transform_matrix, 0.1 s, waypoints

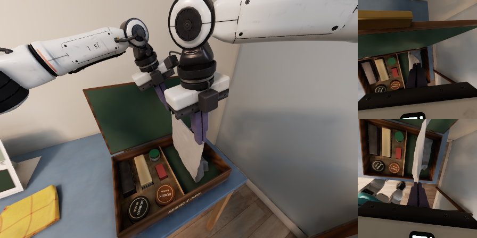R 407 -31 287, 9 -14 -99, 53 -83 17, 2. L 584 87 286, 19 -29 -94, 51 -79 34, 2. Base. Head 5 35. Camera 158 8 526, 82 7 -57, 9 -100 0
right matrix: 0.841 0.532 0.093 0.407 0.541 -0.829 -0.144 -0.031 0.001 0.171 -0.985 0.287; gripper: 0.002
left matrix: 0.841 0.508 0.186 0.584 0.541 -0.790 -0.288 0.087 0.001 0.343 -0.939 0.286; gripper: 0.002
base: 0.000 0.000 0.000
head: 0.088 0.612

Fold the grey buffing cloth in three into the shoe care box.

right matrix: 0.841 0.532 0.093 0.408 0.541 -0.829 -0.144 -0.032 0.001 0.172 -0.985 0.288; gripper: 0.004
left matrix: 0.842 0.503 0.196 0.586 0.540 -0.790 -0.292 0.086 0.008 0.351 -0.936 0.286; gripper: 0.000
head: 0.086 0.612
